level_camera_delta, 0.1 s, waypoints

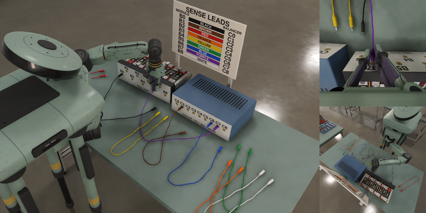R -21 1039 1316, 0 100 1, -80 0 61, 11. Base. Camera 1138, 0 67 75, 100 0 0

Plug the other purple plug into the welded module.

R503500503500500500495 B500500500
